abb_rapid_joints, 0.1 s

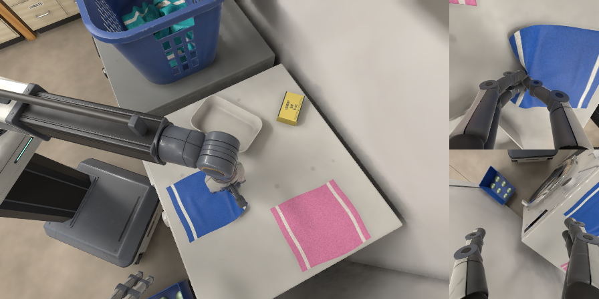R joints -6 104 196 0 -104 -84, 645 -107 1024, 0 0 -100, 0 100 0, 126, tips 0 -75 146, 12 74 147, -12 74 147. L joints 4 91 251 0 -91 42, 722 212 886, 0 0 -100, -70 -72 0, 0, tips 0 6 146, 12 -6 147, -12 -6 147. Torso joints 606. Camera 801 94 1508, -18 32 -93, 94 33 -7
T_ROB_R: MoveAbsJ [-6.1,104.4,196.2,0.0,-104.4,-84.0], vmax, fine, tool0;
T_ROB_R: g_MoveTo 126.1;
T_ROB_R: Set_thumb [0.0,-74.9,145.6];
T_ROB_R: Set_index [11.5,73.6,146.7];
T_ROB_R: Set_middle [-11.5,73.6,146.7];
T_ROB_L: MoveAbsJ [3.5,91.3,251.3,-0.1,-91.2,42.4], vmax, fine, tool0;
T_ROB_L: g_MoveTo 0.0;
T_ROB_L: Set_thumb [0.0,6.0,146.1];
T_ROB_L: Set_index [11.5,-5.7,147.0];
T_ROB_L: Set_middle [-11.5,-5.6,147.3];
Set_torso [606.4];

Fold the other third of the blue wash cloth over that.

T_ROB_L: MoveAbsJ [2.4,92.5,237.3,-0.1,-92.5,43.5], vmax, fine, tool0;
T_ROB_L: Set_thumb [0.0,-4.8,141.2];
T_ROB_L: Set_index [11.5,2.6,143.3];
T_ROB_L: Set_middle [-11.5,2.6,144.1];
